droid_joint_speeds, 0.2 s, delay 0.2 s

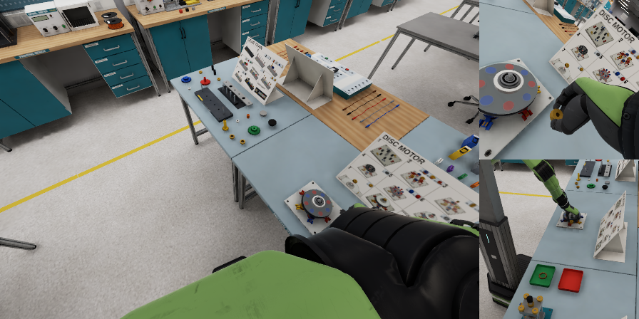R joints -58 60 97 -38 112, 146 -519 93, -7 10 -99, 50 -86 -12, 19, tips 15 29 124, 24 63 125, 6 63 125, -10 43 56. Torso joints 913. Base. Head -22 56. Camera 116 -27 856, 52 -21 -83, -38 -93 0

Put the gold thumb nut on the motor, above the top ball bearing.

[0.01, 0.24, 0.06, 0.26, -0.35, 0.95, 0.000, 0.000, 0.000, 0.000, 0.000, 0.000, 0.000, 0.000, 0.000, 0.000, 0.000, 0.000, 0.000, 0.000, 0.000, 0.00, 0.00, 0.00]
